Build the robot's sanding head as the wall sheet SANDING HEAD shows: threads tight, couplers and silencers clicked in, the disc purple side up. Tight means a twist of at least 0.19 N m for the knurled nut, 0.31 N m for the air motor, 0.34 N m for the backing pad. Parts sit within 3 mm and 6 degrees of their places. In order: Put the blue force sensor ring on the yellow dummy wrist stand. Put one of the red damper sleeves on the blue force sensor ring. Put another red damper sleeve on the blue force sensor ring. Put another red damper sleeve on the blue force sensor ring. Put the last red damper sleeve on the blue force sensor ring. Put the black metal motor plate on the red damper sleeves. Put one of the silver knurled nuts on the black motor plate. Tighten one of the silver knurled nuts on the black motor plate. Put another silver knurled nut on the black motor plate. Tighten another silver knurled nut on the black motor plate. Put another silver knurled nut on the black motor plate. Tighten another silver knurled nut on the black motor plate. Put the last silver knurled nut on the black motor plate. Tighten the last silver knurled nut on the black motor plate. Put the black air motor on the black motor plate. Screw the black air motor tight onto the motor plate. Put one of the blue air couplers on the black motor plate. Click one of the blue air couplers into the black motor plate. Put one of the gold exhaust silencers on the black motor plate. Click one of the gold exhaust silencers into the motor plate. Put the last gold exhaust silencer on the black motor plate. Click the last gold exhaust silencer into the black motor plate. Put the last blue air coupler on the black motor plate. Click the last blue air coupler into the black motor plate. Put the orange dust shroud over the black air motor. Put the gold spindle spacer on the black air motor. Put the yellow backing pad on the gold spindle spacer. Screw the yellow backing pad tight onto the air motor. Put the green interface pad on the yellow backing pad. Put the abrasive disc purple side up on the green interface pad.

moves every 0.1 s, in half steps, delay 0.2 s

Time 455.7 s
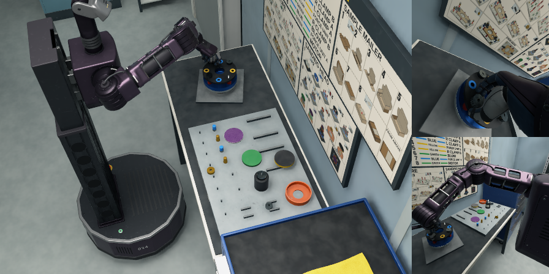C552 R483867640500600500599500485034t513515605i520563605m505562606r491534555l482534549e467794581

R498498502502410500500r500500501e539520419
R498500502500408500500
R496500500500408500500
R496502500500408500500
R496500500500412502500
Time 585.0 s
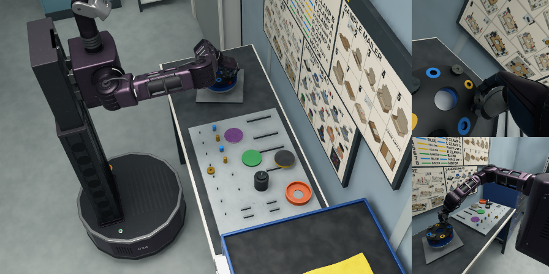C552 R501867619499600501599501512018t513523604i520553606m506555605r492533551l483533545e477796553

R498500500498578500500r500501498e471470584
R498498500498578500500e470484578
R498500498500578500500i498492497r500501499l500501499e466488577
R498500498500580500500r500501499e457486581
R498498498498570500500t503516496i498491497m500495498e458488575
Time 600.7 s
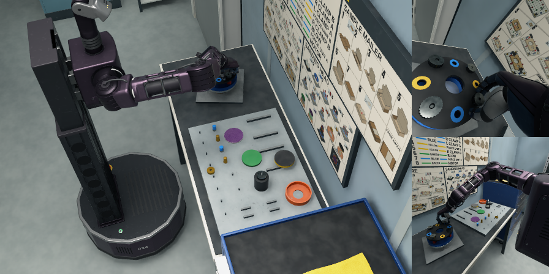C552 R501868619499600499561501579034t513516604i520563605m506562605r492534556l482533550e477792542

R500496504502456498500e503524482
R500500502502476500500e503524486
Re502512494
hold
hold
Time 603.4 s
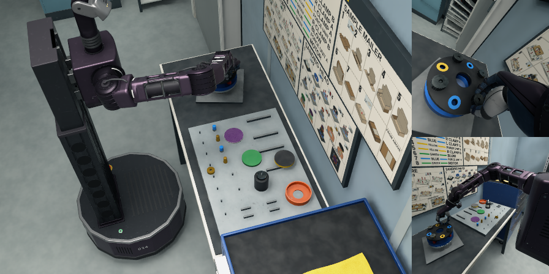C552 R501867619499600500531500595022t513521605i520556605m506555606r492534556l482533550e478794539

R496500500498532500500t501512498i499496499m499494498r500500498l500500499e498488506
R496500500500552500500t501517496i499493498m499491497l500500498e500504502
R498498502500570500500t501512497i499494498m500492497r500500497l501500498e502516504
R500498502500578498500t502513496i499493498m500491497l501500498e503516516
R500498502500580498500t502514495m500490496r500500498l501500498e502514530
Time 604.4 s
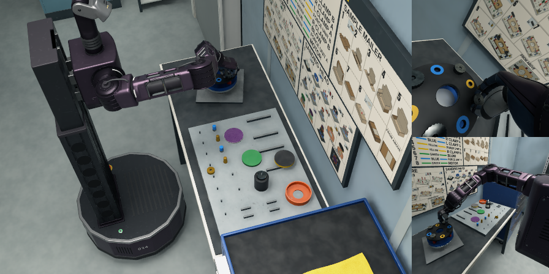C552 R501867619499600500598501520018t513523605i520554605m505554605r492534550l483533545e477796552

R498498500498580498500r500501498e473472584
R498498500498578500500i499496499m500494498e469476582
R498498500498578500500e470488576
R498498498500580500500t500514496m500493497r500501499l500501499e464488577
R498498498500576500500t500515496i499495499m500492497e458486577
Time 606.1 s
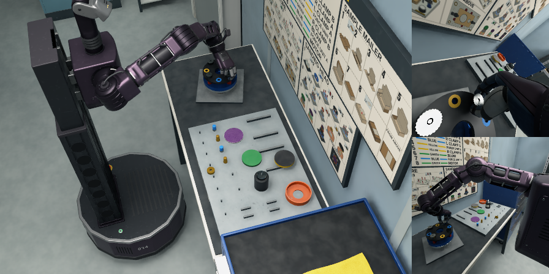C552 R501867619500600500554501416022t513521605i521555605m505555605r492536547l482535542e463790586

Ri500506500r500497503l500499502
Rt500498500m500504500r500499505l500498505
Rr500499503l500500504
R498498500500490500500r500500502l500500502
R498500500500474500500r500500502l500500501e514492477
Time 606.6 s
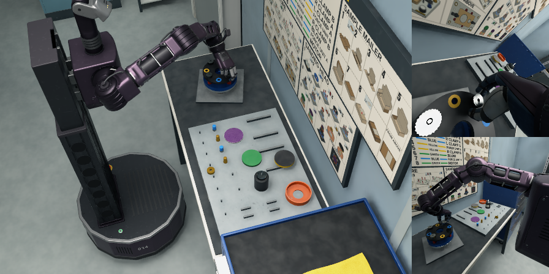C552 R501867619500600500555501416034t513516605i520562605m505563605r492534551l482533547e463790586

R498500500500450500500r500500502l500500501e528492454
R498500500500428500500e540496433
R498498500500416500500r500500503l501499503e545504417
R498498502502410500500l501499502e539502417
R498500500502410498500
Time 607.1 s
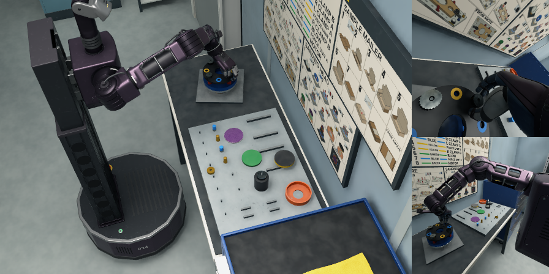C552 R501867619499600500587500451034t513516605i520562605m505563605r492534554l482533549e470789573

R498498502502410500500e525500420
R496498502500408500500e532528404
R498500500500410500500e528544402
R500500498502410500500
R500502498502410500500
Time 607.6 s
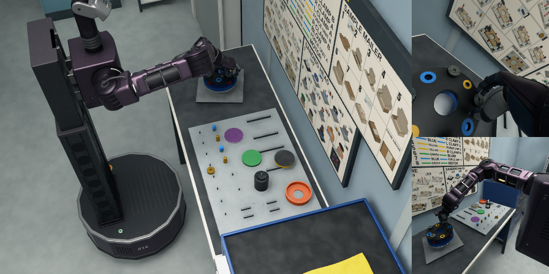C552 R501867619500600500596501529034t513516605i520562605m505563605r492534556l482533550e477792552

R498498500500410500500
R496500500500414502500
R498500500500422502500
R502498502502438500500e501500490
R502498504502456498500e505524484
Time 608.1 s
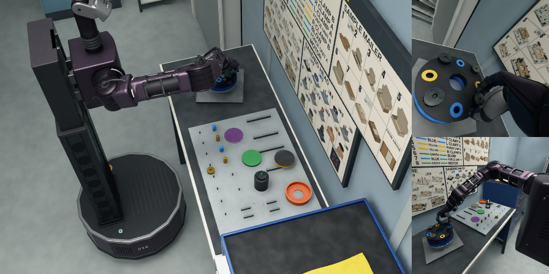C552 R501868619499600499555501584034t513516605i520562605m505563605r492534556l482533550e477792542

R500498502502478500500
hold
hold
hold
Rt500505500i500496501m500495500
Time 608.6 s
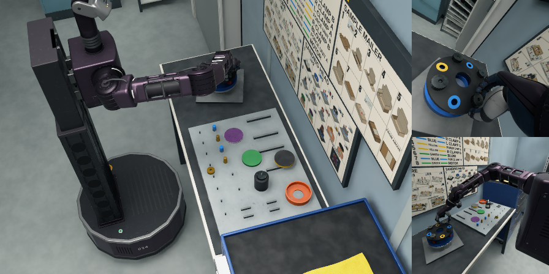C552 R501867619499600500532500595034t513516605i520562605m505563605r492534556l482533550e478794539

hold
Rt500505500i500495500m500495500
Rt500504500i500493500m500495500
Rt499504500i500493500m500495500
Rt499504500i499499500m500495500
R498500500500506500500t500503499i499497499m500498499
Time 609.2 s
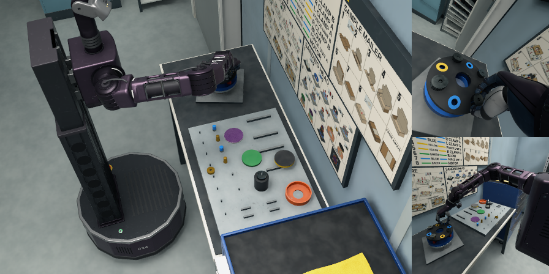C552 R501867619499600500532500595021t513522605i521556606m505556606r492534556l482533550e478794539

R496500500498520500500t501510497i499493498m500496498r500500498l500500499
R496502500498538500500t501513496i499491497m500494497l500500498e497490508
R496502500498558500500t502511497r500500497l501500498e500508504
R498500500500572500500t503512497m500493497l501500498e503520506
R500498500500580498500t503513496i498491497m500492497r500500498l501500498e502518520
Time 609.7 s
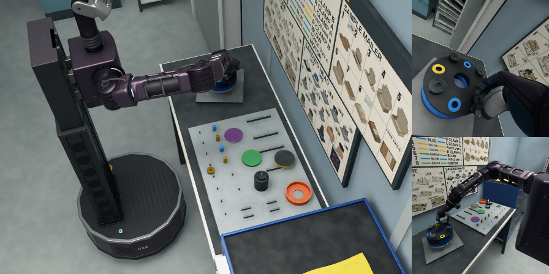C552 R501867619499600499544501590018t512524604i521554606m505555605r492534554l482533549e478792541

R500498502500582498500t503515495i498490497r500500498l500500498e501514534
R498498502500580498500t502516495m500492497r500500498l500500498e498510544
R498498502500580500500r500500498l500500498e495500556
R500500500500580500500r500500498e493496564
R498500500500580500500e488492569
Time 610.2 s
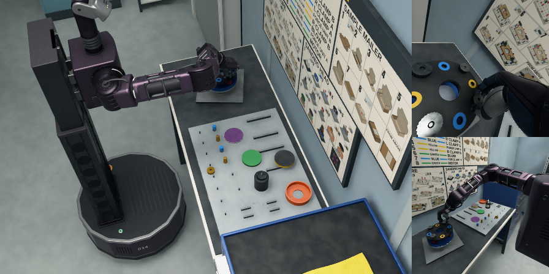C552 R501867619499600500593500537018t513524604i521554605m505554605r492534551l483533545e478796549

R498500500498580500500e480482577
R498500500498578500500r499501499l500501499e471474584
R498498500498580498500e469482580
R498500500498580498500e468488578
R500500500500578500500t503517494r500501499l500501499e461488579
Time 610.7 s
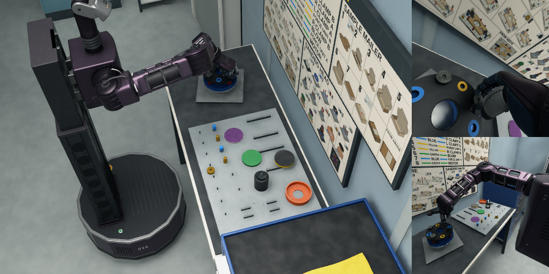C552 R501868619499600500597501475018t513524604i521554605m506554605r492534549l482533544e474792564

R500500498500572500500e458488577
R498500498500558500500e461494561
R498498500500540500500e470498544
R500498500500520500500e484502523
Re495502508
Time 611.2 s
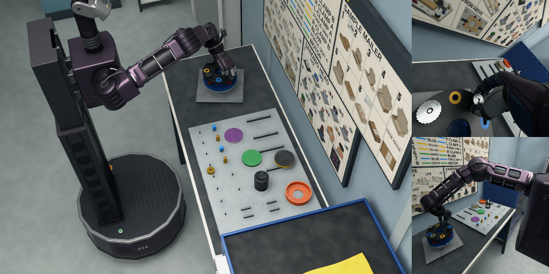C552 R501868619500600501562501422018t513523604i521553605m505553605r492535548l482535543e465789583

Rt502516496i498492498m499495498r500501499l500501500
Rt503518495m499494498
Rt502515496i498493498m500495498
Rt501506498i499497499m501498499
Rt500499500i500501500m501501500r500499501l500499500
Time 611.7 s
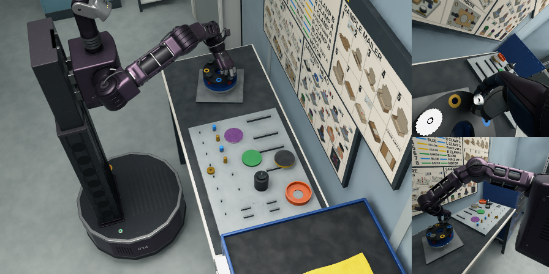C552 R501867619500600501555501416018t513523604i521553605m505553605r492536547l482535543e463790586

Rt500497500i501503500m500503500
Rt500496500i501505500m500505500
Rt500494500i500508500m500508500r500500502l501499502
Rm500506500r500501504l501499505
Rt500498500i499504500r500499504
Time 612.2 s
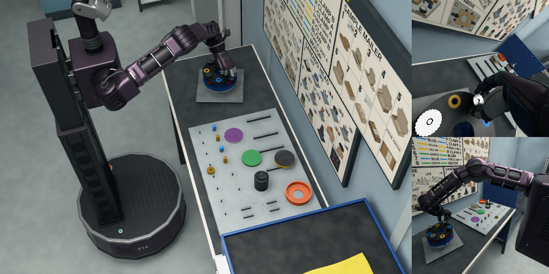C552 R501867619500600501555501416029t513518604i521559606m505559605r492535548l482534543e463790585

Rr500500502l500499502
R496500500500486500500r500500502l500500501e507494489
R496500500500468500500r500500502l500500501e516492473
R498500500500444500500e530490450
R498498500500422500500r500500502l500500501e542498429
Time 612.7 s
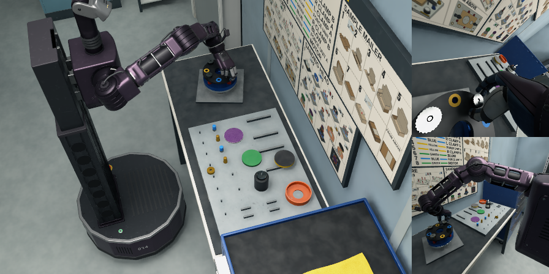C552 R501868619500600500563500422034t513516604i520563606m505562605r492535553l482533548e464789583

R498498500500412500500r500499502l500500502e545504415
R498500502502410500500e535500419
R500498502502410500500e524492426
R498498502500410500500e527508416
R496498500500410500500e532536402
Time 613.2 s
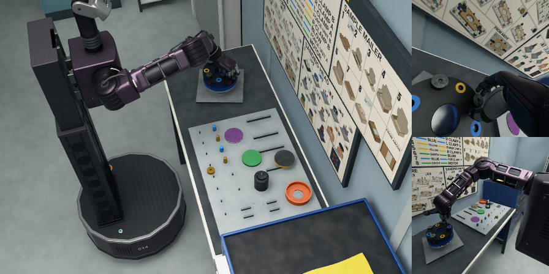C552 R501868619499600500599501486034t513516604i520563606m505563605r492534556l482533550e473788565

R498500498502410500500e526540404
R500502498502410500500
R498500500502410500500
R496500502500414500500
R496500500500416500500
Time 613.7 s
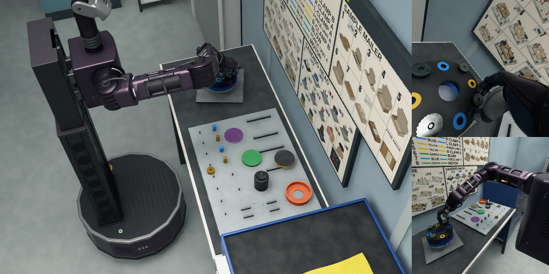C552 R501867619499600500579501561034t513516604i520563606m505563605r492533556l482533550e478793544

R500500500500426500500
R502498502502442500500e501510488
R502496504502462500500e503528482
hold
hold
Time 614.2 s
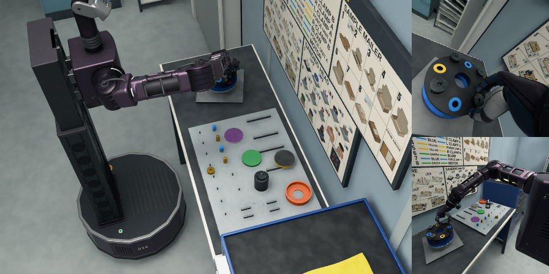C552 R501867619500600500534500594034t513516604i520563606m505563605r492533556l482533550e478793540

hold
Rt500505500i500494500m500496500
hold
Ri500494499m500496500
Rt500504500i500494499m500496500
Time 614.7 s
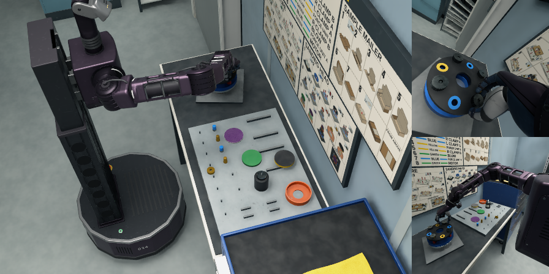C552 R501867619500600500532500595027t513519604i520558606m505560605r492533556l482533550e478794539

Ri500495500m500496500
Rt500504500i500501500m500496500
R498500500500504500500t500499500m500496500
R498500500500516500500t500504499i499497499m500499499
R496502500498534500500t501511497i499493499m500496498r500500498l500500498e500490506
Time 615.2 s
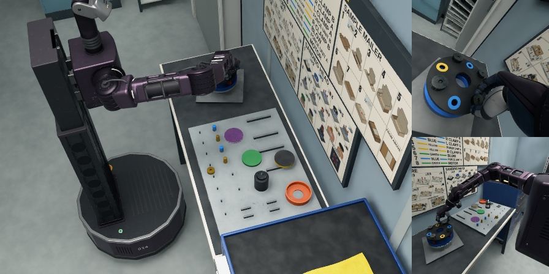C552 R501867619500600500532500595022t513522605i520556605m505555605r492533556l482533550e478794540

R496502500498554500500t501510498e502506502
R498500500500572500500t501510498i499494499m500494498r500500497l501500498
R500500500500580500500t502511497i499493498m499493497l501500498
R500500502500582498500t502512496i498492497m499492497r500500498
R498500502500580498500t502514495i498491497m499491497r500500498l500500498
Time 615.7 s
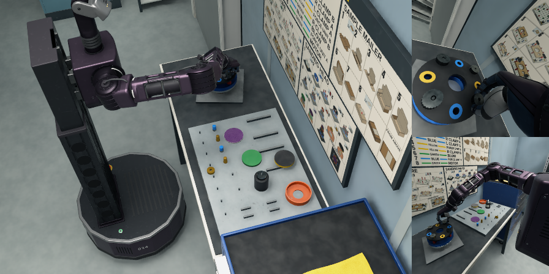C552 R501867619499600500573501569019t513524604i520555605m505556605r492533553l483533548e478795542

R498498500500580498500t502516495m500493498r500500498l500500498e496502554
R498498500500580500500r500500498e491494563
R498498500500580500500r500500498l500500498e488492567
R498500500500580500500e482484575
R498500500498580500500e475474582
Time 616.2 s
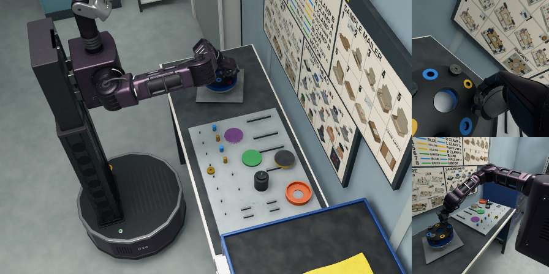C552 R501867619499600501600501505018t513524604i520554605m505554605r492533550l482533545e477795555

R500498498498578500500r500501499l500501499e471478580
R500500498498580500500e468486578
R498500498500580500500e461486579
R498500498500576500500e455486579
R498498498500562500500t501516495r499501499l500501499e461492565
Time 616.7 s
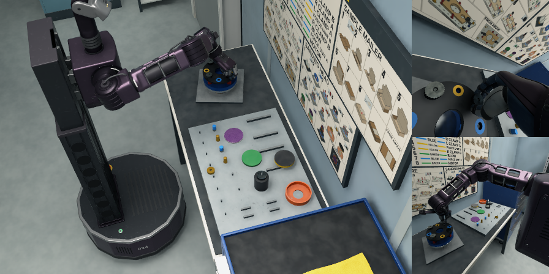C552 R501868619500600500583501445018t513523604i520554605m505554605r492534548l482534543e471791571

R500498498498544500500e470500548
R500498498500522500500e484502527
hold
R498498498500500500500t502517495r500501499
hold
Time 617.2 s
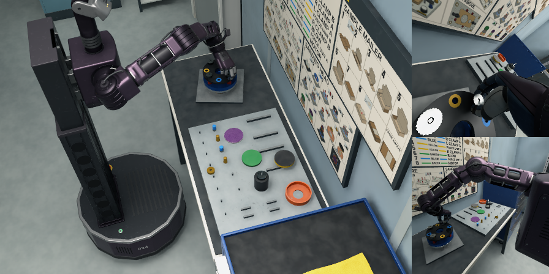C552 R501868619500600501555501416018t512523604i520553605m505554605r491535547l482535543e463790585

Rt502516495m500495498
Rt501508498i499496499m500498499
Rt500499500i500501500m500501500r500499500
Rt500498500i500502500m500502500
Rt500496500i500504500m500504500
R498500500t500495500i500508500m500507500r500500502l500499502
Rt500495500r500499503l500498504
Rt501497500r500499506l500499503
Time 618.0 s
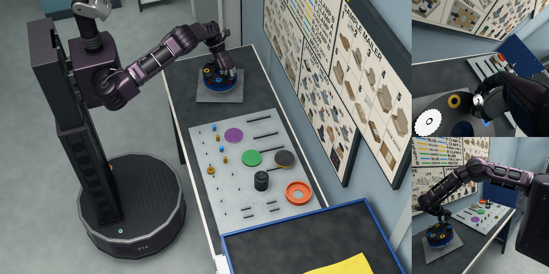C552 R501867619500600500555500416024t512520604i520556605m505556605r492535547l482535542e463790585

Rt501499500l501498503
R498498500500490500500l501498503
R498500500500472500500r500500502e514492477
R498500500500448500500r500500502e530492452
R498500500500426500500l500501501e542498429
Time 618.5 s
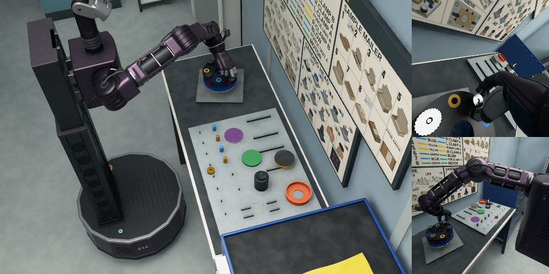C552 R501867619500600500559500419034t513515604i520563605m505562605r492534553l482532548e464789584

R498498500500414500500r500500501e545506415
R498498502502410500500e537502417
R498498502502410498500l500500501e526490426
R496498502502410500500l500500501e527502420
R496500500500410500500e530532404
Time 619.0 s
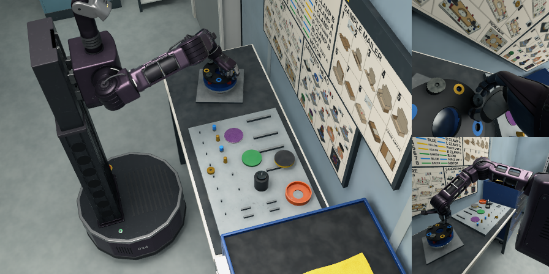C552 R501868619499600500597501475034t513515604i520563605m505562605r492534555l482533549e473788565

R498500500500410500500e526544402
R500500498502410500500
R500500500502410500500
R498500500500412500500
R498500500500416502500
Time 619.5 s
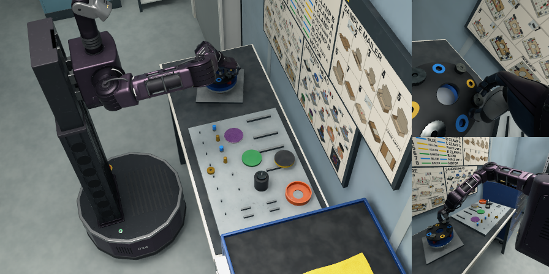C552 R501867619499600500586501552034t513515604i520563605m505562605r492534555l482533550e478794544

R498500500500424502500
R500498502502438500500e501500492
R502496504502458498500e503522484
R500500502502478500500e503524486
R498500500e500510494
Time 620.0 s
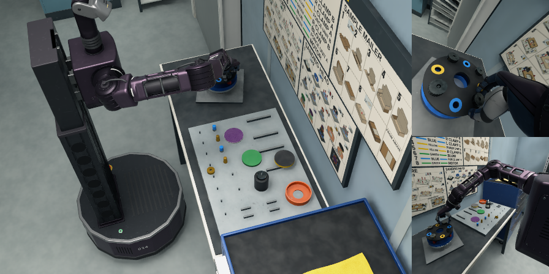C552 R501867619499600500537501593034t513515604i520563605m505562605r492534555l482533550e478793540

Re500502498
hold
hold
Rt500504500i500496500m501496500
Rt500505500
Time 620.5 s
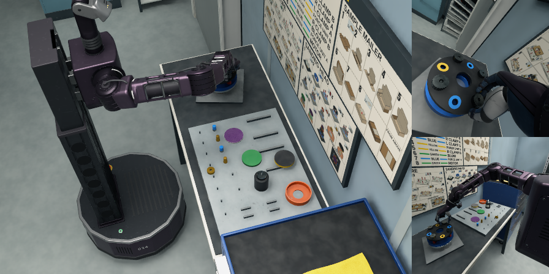C552 R501867619499600500531500595034t513515604i520563605m505562605r492534555l482533550e478794539

Ri500496500m500496500
Rt500504500i500496500m500496500
Rt500504500i500496500m500496500
Ri500496500m500496500
Rt500504500i500501500m500501500
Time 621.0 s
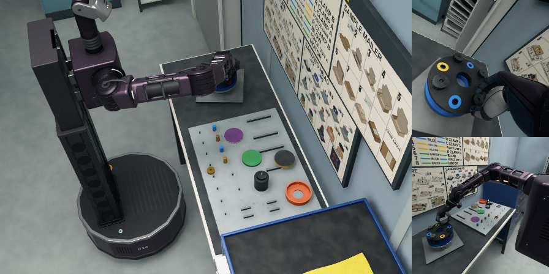C552 R501867619499600500531500595022t513522604i520557605m505556605r492534555l482533550e478794539

Rt500505499i499498499m500498499
Rt501511497i499494499m500495498r500500498l500500498
Rt502516495i499491498m499491497l501500498
R498498502500502500500r500500497l501500498
R498500502498514500500t502516495i499490497m500491497l501500498
R498500502498530500500m500491497r500500498e499484512
R496500502498552500500r500500498l500500498e501500506
R498500502500568500500e503516506
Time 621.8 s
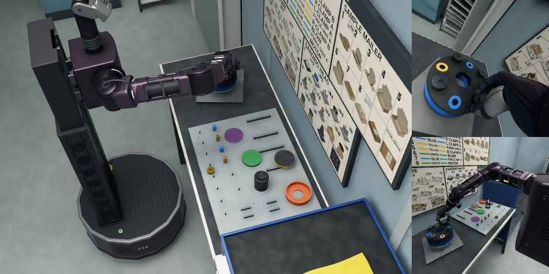C552 R501868619499600500537501593018t513524604i521555605m505555605r492533552l483533547e477792541

R500500502500578498500r500500498l500500498
R500498502500580498500
R498498502500580498500
R498500502500580498500t502517494r500501498l500501499
R498500502500580500500e493496564
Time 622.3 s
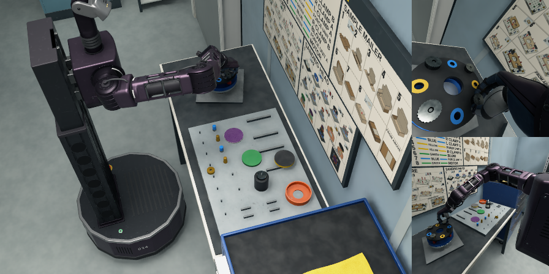C552 R501867619499600500584501555018t513524604i521555605m505554605r492533549l482533545e478796545

R498500502500580500500e488492569
R500500502500580500500e482484575
R498498500498580500500e475474582
R500498500498580500500e469472584
R500498500498580500500e468486578
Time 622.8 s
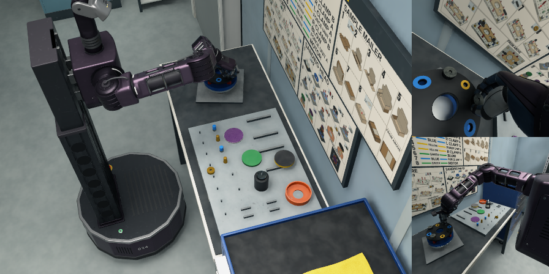C552 R501868619500600501599501487018t513524604i521554605m505554605r492534548l482534544e475793563

R498498500500580500500e464490575
R498498498500578500500e457486579
R498498500500564500500e458488571
R498498500500548500500e465496553
R498498500500526500500e479502530
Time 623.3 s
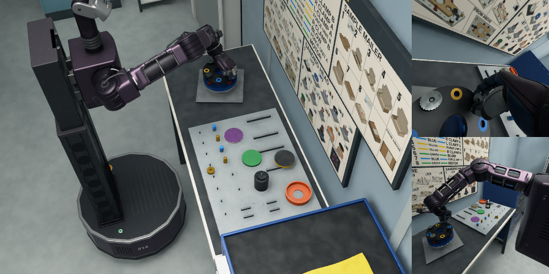C552 R501868619500600501568501427018t513523604i521554605m505553605r492534548l482534544e465789582

hold
R498498500500502500500
hold
hold
hold
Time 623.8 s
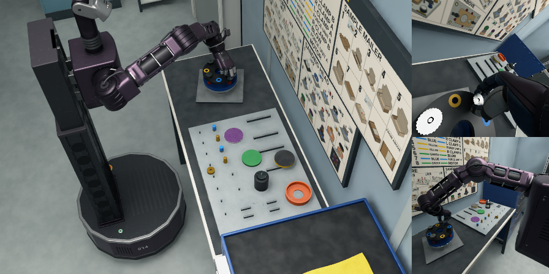C552 R501868619500600501555501416018t513523604i521554605m505553605r492534548l482534544e463790586

hold
hold
R498496498
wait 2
Rt502515496i498494498m500495498r500501499l500501499
Rt501506499i499498500m500498500r500501500l500501500
Rt500499500i500501500m500501500r500499500l500500501
R498498500t500497500i501503500m500503500r500499500l500499501
Rt500496500i501505500m500505500
Rt500494500i500506500m500507500r500500502l500499502
Rt500496500i499505500r500501504l501499502
Rr500500504l501500504
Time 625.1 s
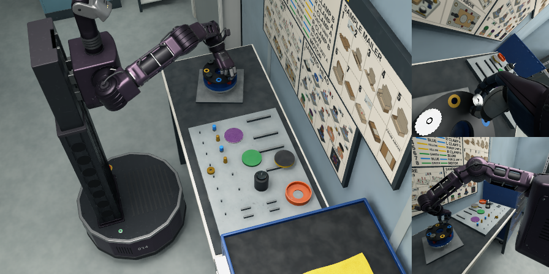C552 R501867619500600501555501416025t513520604i521558605m505557605r492534548l482534544e463789585

R498498500500498500500l500500503
R498498500500484500500m500501500r500500502e507494489
R498500500500466500500l500500502e518492471
R498500498500442500500r500500502e532492448
R498500500500422500500e542498427
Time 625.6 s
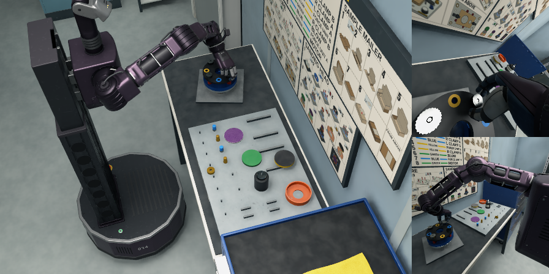C552 R501867619500600500561501421034t513516604i520562605m505562605r492534553l482533548e464788583

R498498500500412500500r500500502e543506415
R498498502502408498500e535498419
R498500502502410500500e526494424
R498498502500410500500e527512416
R498500500500410500500e530540402
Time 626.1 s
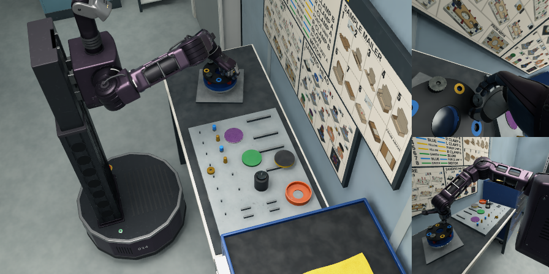C552 R501867619500600500596500472034t513516604i520562605m505563605r492534555l482533550e472788568

R498500498502410500500e524538406
R500500498502410500500
R498500500500410500500
R496500502500412500500
R496502502500416502500
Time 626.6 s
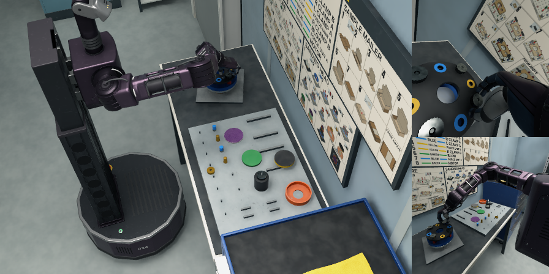C552 R501867619500600500583500556034t513516604i520562605m505563605r492534555l482533550e478793544

R500500500500428502500
R504496502502444500500
R502496502502466498500
R500498502502484498500
hold
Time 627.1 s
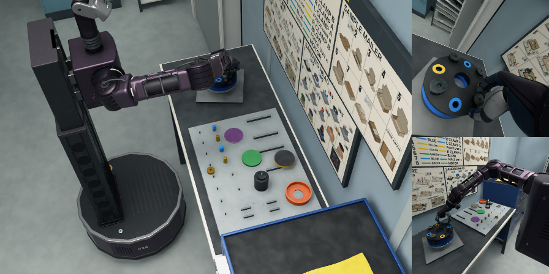C552 R501867619499600500535501594034t513516604i520562605m505563605r492534555l482533550e477791541

hold
hold
hold
Rt500505500i500495500m500495500
hold
Rt500505500i500495500m500495500
